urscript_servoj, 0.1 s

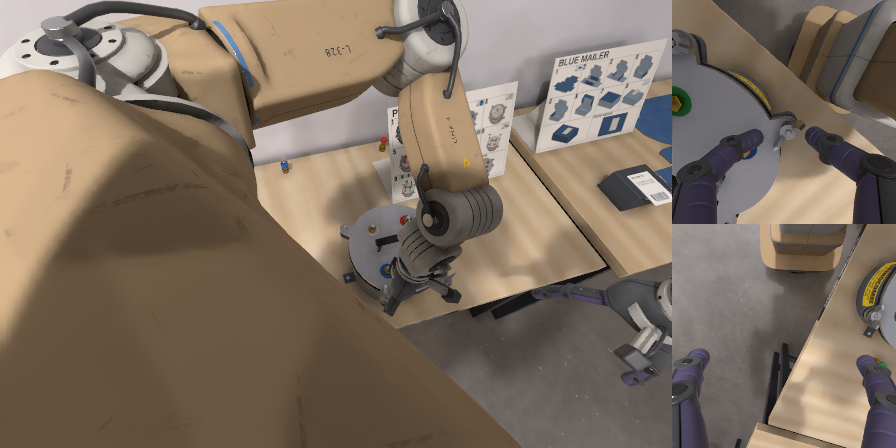R joints 92 5 -97 80 -84 3 76, 399 -94 348, 0 0 -100, 0 100 0, 126, tips 0 -74 146, 0 74 147. L joints 86 5 -127 110 -56 -16 -145, 261 127 207, 0 0 -100, -92 -39 0, 36, tips 0 27 146, 0 -26 146. Torso joints 732. Base. Head 55 60. Camera 55 55 804, 28 41 -87, 82 -57 0
servoj([1.6120, 0.0840, -1.6857, 1.4038, -1.4680, 0.0565, 1.3203]) # right
rq_move(0) # right
set_thumb([0.000, -0.074, 0.146]) # right
set_index([0.000, 0.074, 0.147]) # right
servoj([1.4972, 0.0856, -2.2130, 1.9175, -0.9745, -0.2845, -2.5384]) # left
rq_move(182) # left
set_thumb([0.000, 0.027, 0.146]) # left
set_index([0.000, -0.026, 0.146]) # left
set_torso([0.732])
set_base([0.000, 0.000, 0.0000])
set_head([0.9592, 1.0457])

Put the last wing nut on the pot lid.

servoj([1.5114, 0.1475, -2.1964, 1.9588, -0.9941, -0.2887, -2.4076]) # left
rq_move(183) # left
set_thumb([0.000, 0.027, 0.145]) # left
set_index([0.000, -0.026, 0.147]) # left
set_base([0.000, 0.000, 0.0001])
